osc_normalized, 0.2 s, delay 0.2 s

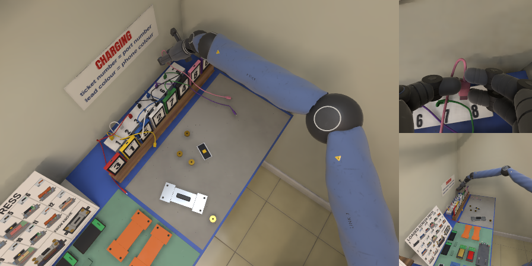R 416 -1332 941, 43 -45 -78, -84 -53 -16, 6, tips 0 -17 159, 15 8 162, -15 14 160. Base. Camera 427 -610 1880, -8 -35 -94, -98 19 1

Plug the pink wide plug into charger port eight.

[-0.037, -0.048, -0.039, -0.027, 0.021, 0.038, 1.00, 0.000, 0.000, 0.000, 0.000, 0.000, 0.000, 0.000, 0.000, 0.000, 0.000, 0.000, 0.000]
